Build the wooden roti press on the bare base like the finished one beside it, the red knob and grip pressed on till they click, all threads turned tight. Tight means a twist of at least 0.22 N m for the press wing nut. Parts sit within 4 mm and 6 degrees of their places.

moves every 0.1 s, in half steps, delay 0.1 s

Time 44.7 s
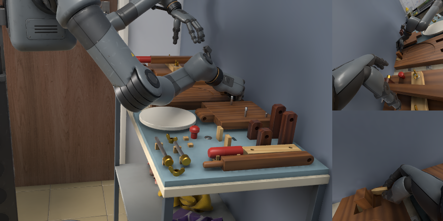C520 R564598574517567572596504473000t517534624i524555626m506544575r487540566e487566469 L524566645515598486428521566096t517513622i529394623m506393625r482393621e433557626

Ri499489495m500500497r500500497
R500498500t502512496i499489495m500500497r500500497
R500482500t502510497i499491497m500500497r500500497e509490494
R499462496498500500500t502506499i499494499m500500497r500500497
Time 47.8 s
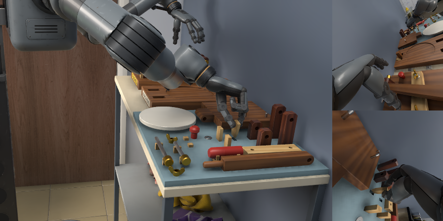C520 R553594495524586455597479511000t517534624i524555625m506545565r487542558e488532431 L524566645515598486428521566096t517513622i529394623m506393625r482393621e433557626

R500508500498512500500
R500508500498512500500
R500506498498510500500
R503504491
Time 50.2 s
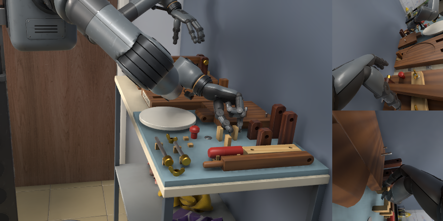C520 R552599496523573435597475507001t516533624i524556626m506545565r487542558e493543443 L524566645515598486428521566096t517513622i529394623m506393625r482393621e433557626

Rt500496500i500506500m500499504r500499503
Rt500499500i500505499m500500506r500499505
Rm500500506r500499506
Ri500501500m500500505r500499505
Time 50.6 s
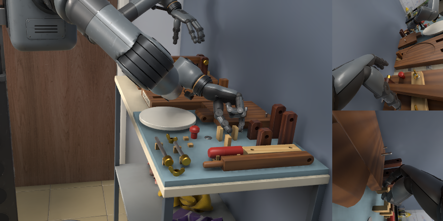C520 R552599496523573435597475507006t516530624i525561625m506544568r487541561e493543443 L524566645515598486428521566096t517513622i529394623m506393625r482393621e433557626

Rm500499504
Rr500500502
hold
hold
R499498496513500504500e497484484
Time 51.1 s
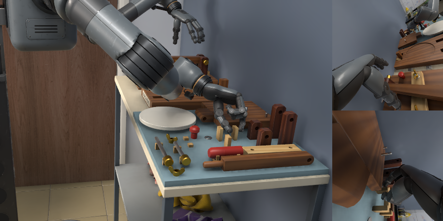C520 R552599496523573435597475507006t516531624i525562625m506543574r487540566e493543443 L524566645515598486428521566096t517513622i529394623m506393625r482393621e433557626

R501496494528500510500
R501494492537500514500
R498492490543500515500
R500494490547500513500
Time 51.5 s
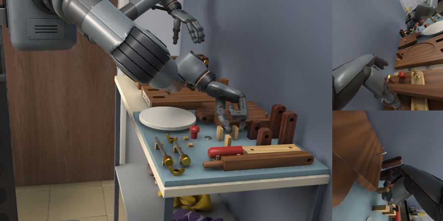C520 R552598496517586452598482502006t516531624i525562625m506543574r487540566e491539437 L524566645515598486428521566096t517513622i529394623m506393625r482393621e433557626

R502496489548500510500
R502496489548500510500
R500496490548500510500e467442459
R500498490548500508500e468442465
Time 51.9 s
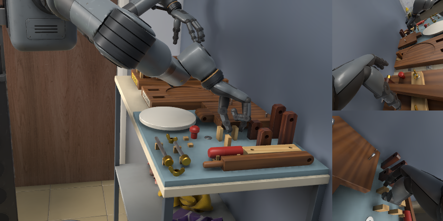C520 R552598495509599485600491497006t516531624i525562625m506543574r487540566e483529426 L524566645515598486428521566096t517513622i529394623m506393625r482393621e433557626

R502500489546500507500e469442469
R503502491541500505500
R503500493533500505500
R502500498521500503500
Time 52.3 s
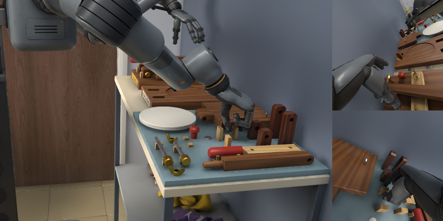C520 R552598494503598517600498495006t516531624i525562625m506543574r487540566e477518420 L524566645515598486428521566096t517513622i529394623m506393625r482393621e433557626

hold
hold
hold
hold
R500500502t500505500i499494500
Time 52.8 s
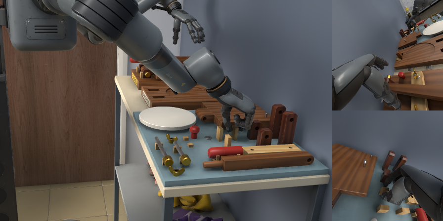C520 R552598494502597523600499495006t516531624i525562625m506543574r487540566e475516419 L524566645515598486428521566096t517513622i529394623m506393625r482393621e433557626

hold
R500500502t500505500i499493500
Rt500505500i499493500
Rt501502500i500496499
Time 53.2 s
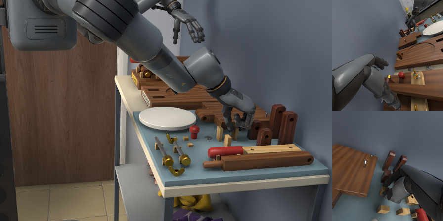C520 R552598494503597523600499495000t516535624i524557626m506543574r487540566e476516419 L524566645515598486428521566096t517513622i529394623m506393625r482393621e433557626

Rt501506498i499493497m500500499r500500499
Rt502510496i499490495m500500497r500500497
Rt502512496i499489495
Rt502512496i499488495m500500497r500500497
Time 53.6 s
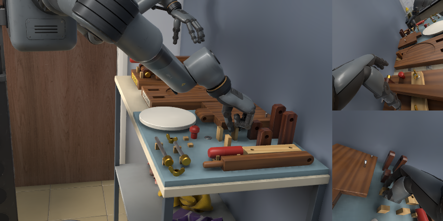C520 R552598494502597523600499495000t516536623i524555625m506543573r487540565e476516419 L524566645515598486428521566096t517513622i529394623m506393625r482393621e433557626

Rm500500497r500500497
R500496500m500500497
R500478500m500500497r500500497
R500454500
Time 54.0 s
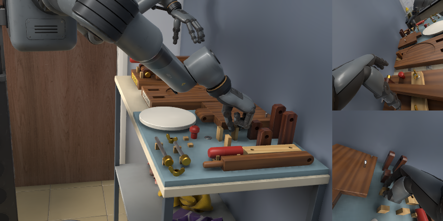C520 R552597494502597523600499495000t515536623i524555625m506544569r487540561e476516419 L524566645515598486428521566096t517513622i529394623m506393625r482393621e433557626

R499428508t504511497m500500497r500500497
R496414523
R490434564504500499500
R486470604508502499500m500501498r500501499
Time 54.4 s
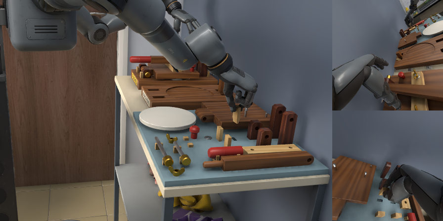C520 R552582498503597523600498495000t515536623i524555625m506544566r487540558e476504419 L524566645515598486428521566096t517513622i529394623m506393625r482393621e433557626

R488498624508504499500e550628536
R490510627508504499500e556624558
R494514629508502499500m500501499r500501499e557612580
R501514630508502499500e553596591
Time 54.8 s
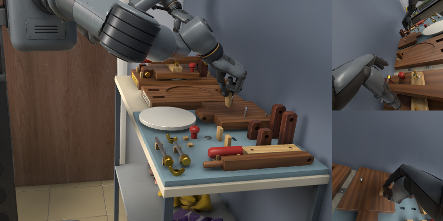C520 R550581524504595529600498492000t515536623i524555625m506545564r487541558e485526427 L525566645515598486428520566096t517513622i529394623m506393625r482393621e433557626

R513512628510502496500e551578601
R522514626510502496500e546562606
R532514622508502499500e540546611
R536512620508502499500e534532612
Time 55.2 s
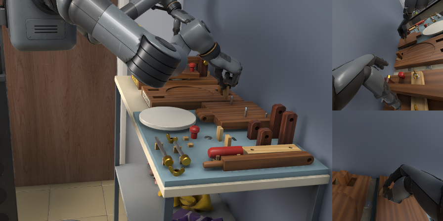C520 R554584552506594535599497490000t515536623i524555625m506545564r487542557e497544448 L524566645515598486428520566096t517513622i529394623m506393625r482393621e433557626

R534510610508502497500e527520603
R532510596508504497500
R526514571
R515516544504502499500
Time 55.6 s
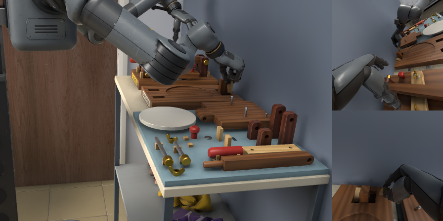C520 R561587575508592539599496488000t515536623i524555625m506545564r487542557e503549472 L524566645515598486428520566096t517513622i529394623m506393625r482393621e433557626

R509510519
hold
R502502498502500500500
hold
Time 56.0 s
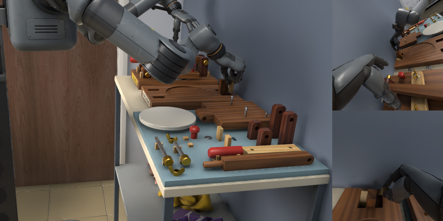C520 R562589580508591540599496488000t515536623i524555625m506545564r487542557e503550478 L524566645515598486428521566096t517513622i529394623m506393625r482393621e433557626

hold
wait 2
R498500500
R496502503502504500500
R495506507504506499500
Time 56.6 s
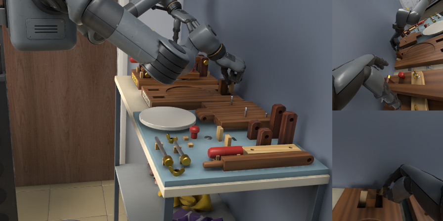C520 R562589580509591540599496487000t515536623i524555625m506545564r487542557e503550478 L524566645515598486428521566096t517513622i529394623m506393625r482393621e433557626

R495506507504506501500
R495506505504504501500
R498506502t505511497r500501500
R500506500
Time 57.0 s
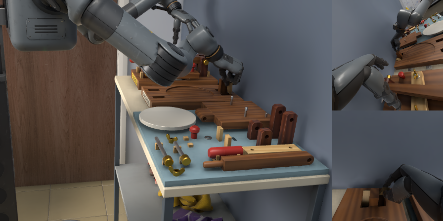C520 R561590581510590543599497483000t515536623i524555625m506545564r487542557e502552479 L524566645515598486428521566096t517513622i529394623m506393625r482393621e433557626

R500506500
R500506498
R499504496
R500502498498500498500
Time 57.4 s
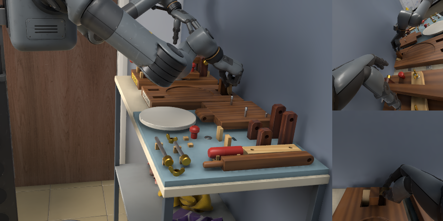C520 R561591581510590543599497483000t516536623i524555625m506545564r486543557e502552479 L524566645515598486428521566096t517513622i529394623m506393625r482393621e433557626

R500504502491500497500
R499506506488500498500
R497510509488500498500
R502498500504500501500
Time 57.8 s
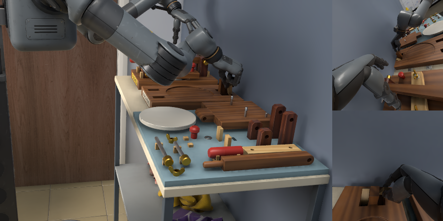C520 R561592581511592537599495484000t516536623i524555625m506545564r486543557e502552481 L524566645515598486428521566096t517513622i529394623m506393625r482393621e433557626

hold
hold
hold
hold
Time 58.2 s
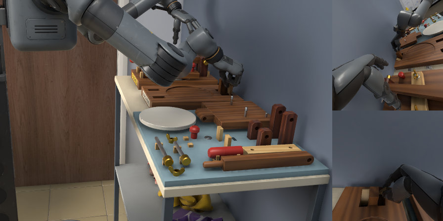C520 R562592581510591540599496483000t516536624i524555625m506545564r486543557e502552480 L524566645515598486428520566096t517513622i529394623m506393625r482393621e433557626

hold
R500496500
R500492498
R500490498
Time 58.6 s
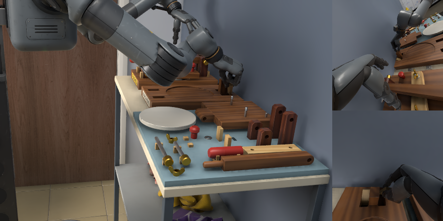C520 R562591581510591540599496483000t516536624i524555625m506545564r486543557e502552480 L524566645515598486428521566096t517513622i529394623m506393625r482393621e433557626

R500492500
hold
R500498500
hold
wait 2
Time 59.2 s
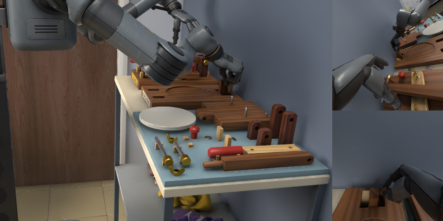C520 R562590581510591540599496483000t516536624i524555625m506545564r486543557e502552480 L524566645515598486428521566096t517513622i529394623m506393625r482393621e433557626

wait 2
R498500500498500498500
R498500502491502497500
R499500504488502498500
R499500506486500498500
R499500506485500496500
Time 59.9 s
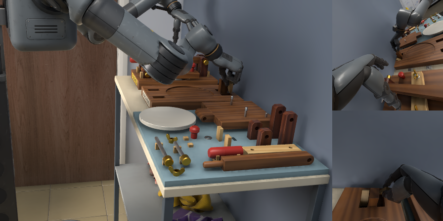C520 R561590581512593535598494483000t516536624i524555625m506545564r486543557e503551482 L524566645515598486428521566096t517513622i529394623m506393625r482393621e433557626

R499500506487502496500
R499502504488502498500
R499500504486502498500
R499500506486502498500
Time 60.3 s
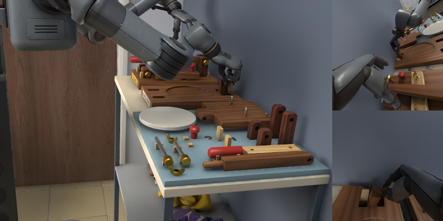C520 R561591582514596525598490483000t516536624i524555625m506545564r486543557e504550487 L524566645515598486428521566096t517513622i529394623m506393625r482393621e433557626

R499500506488502498500
R497504505489502498500
R500506500
R500504500t503512496
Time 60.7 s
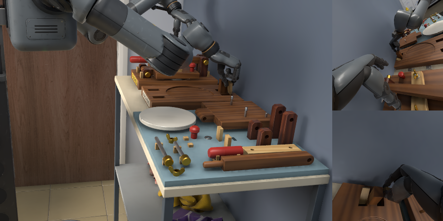C520 R561591583516598516598487483000t516536624i524555625m506545564r486543557e504548492 L524566645515598486428521566096t517513622i529394623m506393625r482393621e433557626

R500506500
R500506498
R501504496
R501504496498500498500
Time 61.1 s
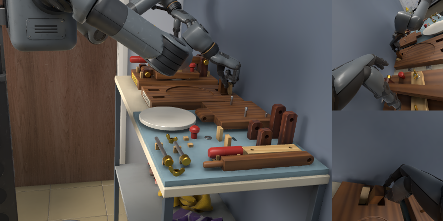C520 R561592583516598515598487483000t516536623i524555625m506545564r486543557e504549492 L524566645515598486428521566096t517513622i529394623m506393625r482393621e433557626

R500504500491500497500e504492510
R499506506488500498500
R497508509488500498500
R497510507489500498500
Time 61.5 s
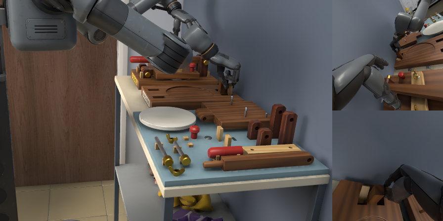C520 R561593583517598510597485483000t516536623i524555625m506545564r486543557e504548494 L524566645515598486428521566096t517513622i529394623m506393625r482393621e433557626

R499510504
R500500500502500500500
hold
R500500500500500500500
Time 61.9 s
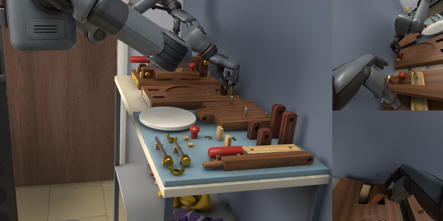C520 R561594583518598507597483484000t515537623i524555625m506545564r486543557e504547496 L524566645515598486428521566096t517513622i529394623m506393625r482393621e433557626

hold
hold
hold
R498502502498500500500t503506498i499494498
R499504504496500499500m500499501r500499501
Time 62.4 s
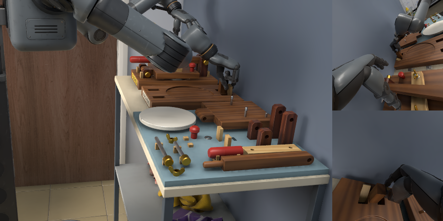C520 R561594583518598507597483484000t515536623i524555625m506545564r486543557e504547496 L524566645515598486428521566096t517513622i529394623m506393625r482393621e433557626

R499508504494500499500t504507498i499493497
R497512505t504508498i499491497
R497516507496500499500t504509498i499490497
R497520507494500499500t504510497i499488496m500501499r500501499
